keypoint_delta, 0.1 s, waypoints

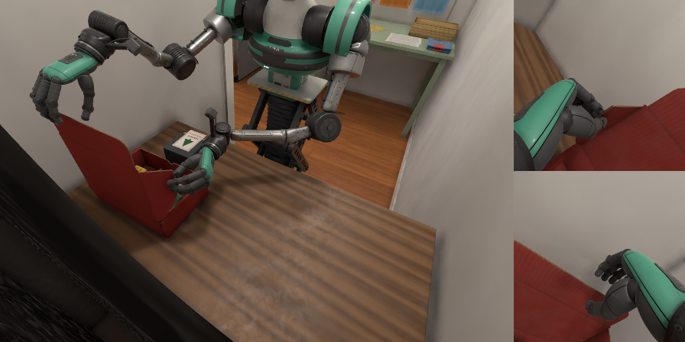R -400 326 489, -19 92 -35, -43 -39 -81, 45, tips 15 16 124, 21 76 125, 4 77 126, -12 77 122, -28 80 109. L -197 477 441, -84 10 -54, -54 1 84, 0, tips 13 -40 124, 18 -52 125, 3 -52 124, -13 -52 121, -27 -50 109. Base. Camera 694, 3 70 71, 100 -4 0

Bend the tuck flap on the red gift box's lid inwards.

R497521497498499498498497498t500499500i500500500m500500500r500500500l500500500 L500500500500504499500504499t499471486i502517492m501507496r501505498l500498500 B500500500
